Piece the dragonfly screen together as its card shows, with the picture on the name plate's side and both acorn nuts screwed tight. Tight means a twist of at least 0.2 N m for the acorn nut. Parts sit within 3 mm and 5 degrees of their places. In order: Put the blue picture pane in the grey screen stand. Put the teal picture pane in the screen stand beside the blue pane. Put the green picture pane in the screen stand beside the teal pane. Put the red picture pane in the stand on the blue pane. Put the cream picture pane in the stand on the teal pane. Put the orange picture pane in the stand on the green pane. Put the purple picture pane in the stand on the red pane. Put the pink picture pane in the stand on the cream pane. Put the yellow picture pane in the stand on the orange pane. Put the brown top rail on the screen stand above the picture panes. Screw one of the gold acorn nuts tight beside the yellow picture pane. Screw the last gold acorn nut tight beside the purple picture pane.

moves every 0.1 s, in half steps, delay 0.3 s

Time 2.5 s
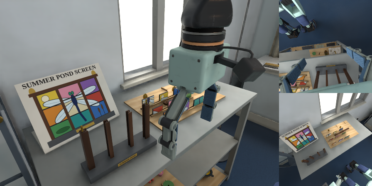C527 R526560321500600500432500427138e600446333

hold
B505499500
B518497500
B534495500
B545493500
B549492500
B544493501
B533495501
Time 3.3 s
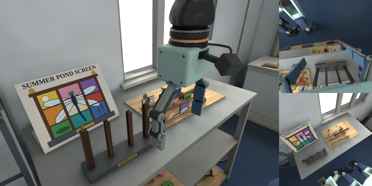C527 R520560329499600500432500427138e596445338

B515498500
hold
hold
hold
hold
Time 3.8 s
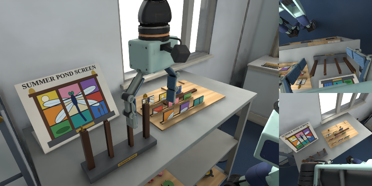C527 R509560343500600500432500427138e583446355

hold
R507502521500494500460
R513504548500486500460
R524506580500478500460
R531510600500472500460
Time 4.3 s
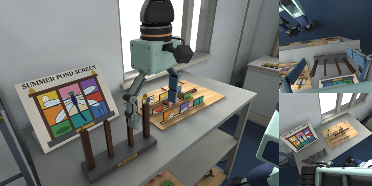C527 R509560342500600500432500427138e584446354

R534510613500468500460
R535512618500466500460
R533516617500466500460
R535520615501466498460
R535526615503464500460
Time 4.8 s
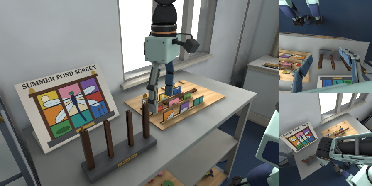C527 R517562367499600499452499412098e589444358

R535532615503464500460
R534536613502466501460
R534538613500466500460
R534538613503466500469
R534540613503464500500
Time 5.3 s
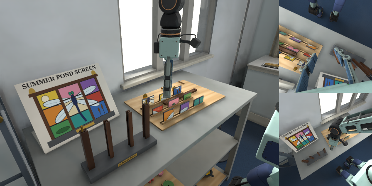C527 R526569399500600499483499401060e589446367

R533540611502464501500
R533542614502466501500
R531540610503466500500
R533540611503464500500
R532540609502466501500
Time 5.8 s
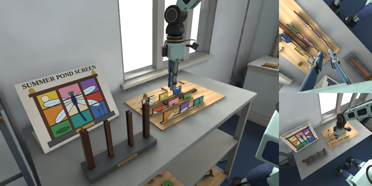C527 R535580430499600499516499401022e587453386

R534540610502466501500
R531538607503468500500
R527536599503470500500
R521528574503476500500
R515518552502484501500
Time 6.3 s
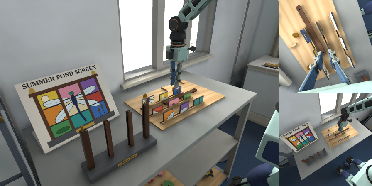C527 R544591460500600499547499412022e589466406

R506506525502492501500
hold
R498500499503500500500
hold
R500502503
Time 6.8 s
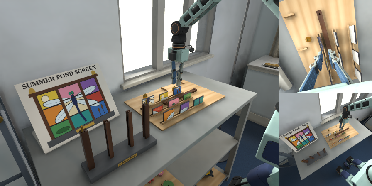C527 R548596475500600499560499420022e592478418

R509508517
R518518532
R519530535
R515540527
R509542515
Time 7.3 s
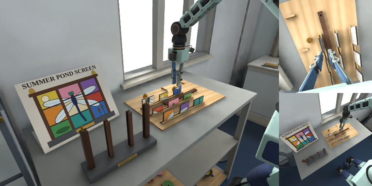C527 R549597478500600500560500420022e592478418

R504536505502502501478
R500520500
hold
hold
hold
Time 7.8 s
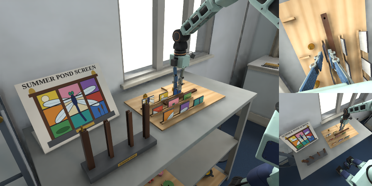C527 R552607482500600500559500419019e592486423

hold
R500498500
R500480500
R500454497
R496422492
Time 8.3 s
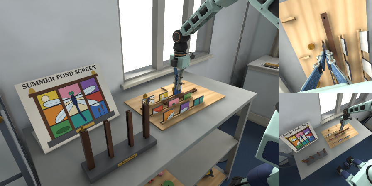C527 R552607482500600500559500419005e592486424

R489404481
R471410455
R458428427
R449444412498498499500
R447452406
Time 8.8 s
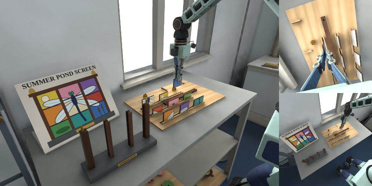C527 R550589479499600501559501419004e594477418

R445456402
R445456402
R445456404
R445456404
R445456404
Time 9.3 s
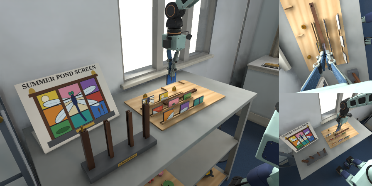C527 R536575454499600501560501420004e591462402

R444456406498498499500
R444456403
R444458403
R443466400
R442474399
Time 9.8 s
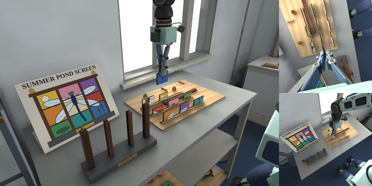C527 R522563428500600500561500421004e588454387

R443484397
R441490396499498502500
R443498400
R447504408
R460506431e475510496
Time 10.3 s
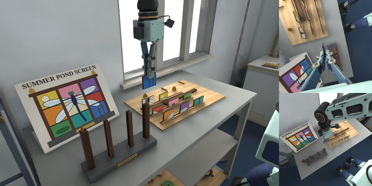C527 R506555400500600500561500421004e583451377

R473504454
R488500480
hold
R500500500
hold
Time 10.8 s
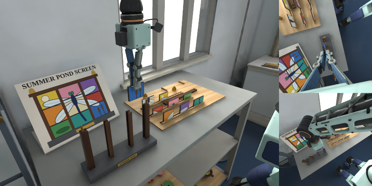C527 R495556381500600500561500421004e576452373

R500504500
R503518500
R505534496
R505536496500498500500
R502530497
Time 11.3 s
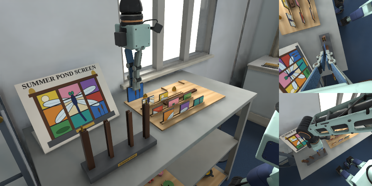C527 R495557381500600500561500421004e576453373

R500526500
R500530500
R500546500
R500564500
R500580500
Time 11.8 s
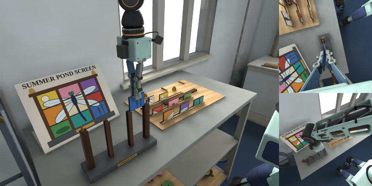C527 R496566380500600500562500421004e573454375

R501584498
R501584498
R501584498
R500578500
R500566500
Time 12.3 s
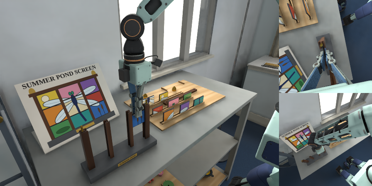C527 R496585380500600500562500421004e566460379

R503544500
R503526500
R501510498
hold
hold
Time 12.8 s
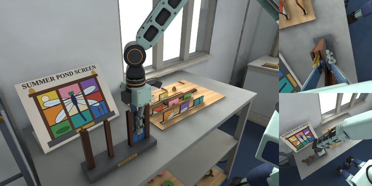C527 R496602380499600500562500421004e557468382

R500500500500500500500
hold
hold
hold
R500500500500500500516
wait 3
R500492500
